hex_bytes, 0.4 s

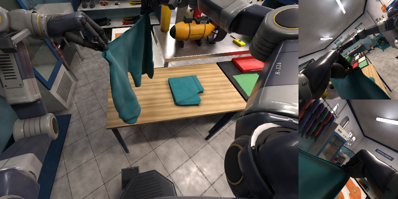R -26 210 659, -54 77 34, -66 -63 40, 0, tips 14 41 125, 22 52 126, 4 52 126, -12 47 122, -27 49 109. L -149 209 366, 63 77 14, -75 64 -17, 0, tips 14 -40 125, 22 -52 126, 3 -50 126, -12 -47 122, -28 -49 109. Base. Camera 1602, -1 80 60, 100 1 0

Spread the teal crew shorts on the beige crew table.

7B057A8CA800800800FFF8008008008008008008008008008008008008008008008CB873A7B800800800FFF8008008008008008008008008008008008008008008008077F97FC
